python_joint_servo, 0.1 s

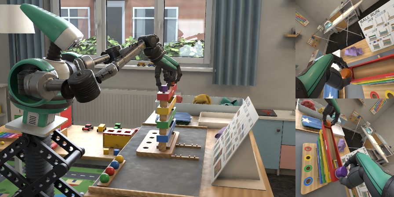R joints 102 30 -63 86 82 -81 10, 580 -49 316, 0 0 -100, 71 70 0, 17, tips 13 24 124, 15 68 126, 7 45 69, -10 42 62, -21 40 56. L joints 123 53 -92 98 74 -84 59, 589 229 306, 0 0 -100, -97 -26 0, 27, tips 16 -25 124, 24 -66 125, 6 -67 126, -10 -42 57, -22 -41 51. Torso joints 189. Base. Camera 731 -1541 549, -14 97 -19, 99 15 1
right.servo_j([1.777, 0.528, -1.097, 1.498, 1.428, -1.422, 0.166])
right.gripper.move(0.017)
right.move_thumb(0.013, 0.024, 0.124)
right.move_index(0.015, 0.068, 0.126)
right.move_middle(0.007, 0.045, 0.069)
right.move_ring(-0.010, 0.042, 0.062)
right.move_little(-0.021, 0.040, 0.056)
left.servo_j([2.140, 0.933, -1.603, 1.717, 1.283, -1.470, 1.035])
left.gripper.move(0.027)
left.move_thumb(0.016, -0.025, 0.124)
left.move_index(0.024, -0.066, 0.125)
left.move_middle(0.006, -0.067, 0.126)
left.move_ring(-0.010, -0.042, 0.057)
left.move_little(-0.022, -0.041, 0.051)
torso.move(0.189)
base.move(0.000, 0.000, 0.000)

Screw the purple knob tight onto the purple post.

right.servo_j([1.779, 0.528, -1.097, 1.501, 1.429, -1.424, 0.170])
right.gripper.move(0.019)
right.move_thumb(0.014, 0.022, 0.124)
right.move_index(0.015, 0.069, 0.126)
right.move_middle(0.007, 0.045, 0.068)
left.servo_j([2.140, 0.935, -1.602, 1.720, 1.284, -1.469, 1.036])
left.gripper.move(0.012)
left.move_thumb(0.018, -0.054, 0.114)
left.move_index(0.022, -0.051, 0.121)
left.move_middle(0.006, -0.050, 0.119)
left.move_ring(-0.010, -0.042, 0.056)
left.move_little(-0.021, -0.041, 0.051)
base.move(0.000, 0.000, 0.001)
